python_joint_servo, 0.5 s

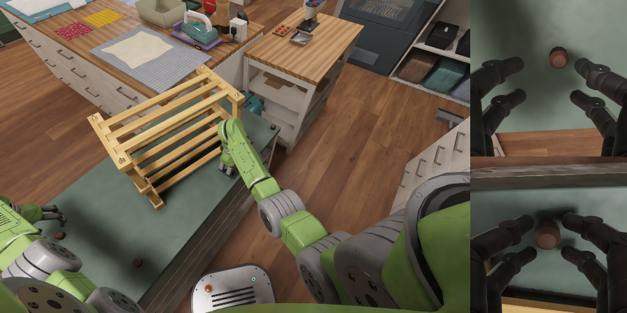R joints -14 7 37 49 142 114 24, 542 -82 23, 1 0 -100, -67 74 0, 25, tips 18 -21 146, 18 20 146, -18 21 147, -18 -21 147. L joints 50 1 70 19 146 109 41, 399 567 81, 2 1 -100, -59 81 -1, 47, tips 18 32 147, 18 -31 147, -18 -31 147, -18 31 147. Torso joints 767. Base. Camera 102 -11 800, 54 -10 -84, -19 -98 0
right.servo_j([-0.242, 0.130, 0.648, 0.858, 2.485, 1.992, 0.418])
right.gripper.move(0.025)
right.move_thumb(0.018, -0.021, 0.146)
right.move_index(0.018, 0.020, 0.146)
right.move_middle(-0.018, 0.021, 0.147)
right.move_ring(-0.018, -0.021, 0.147)
left.servo_j([0.867, 0.023, 1.227, 0.335, 2.545, 1.900, 0.721])
left.gripper.move(0.047)
left.move_thumb(0.018, 0.032, 0.147)
left.move_index(0.018, -0.031, 0.147)
left.move_middle(-0.018, -0.031, 0.147)
left.move_ring(-0.018, 0.031, 0.147)
torso.move(0.767)
base.move(0.000, 0.000, 0.000)

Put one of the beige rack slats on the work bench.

right.servo_j([-0.244, 0.137, 0.630, 0.946, 2.420, 2.110, 0.355])
right.move_thumb(0.018, -0.021, 0.147)
right.move_ring(-0.018, -0.021, 0.146)
left.servo_j([0.742, -0.062, 1.507, 0.378, 2.399, 2.216, 0.385])
left.gripper.move(0.048)
left.move_index(0.018, -0.032, 0.147)
left.move_middle(-0.018, -0.032, 0.147)
left.move_ring(-0.018, 0.032, 0.147)
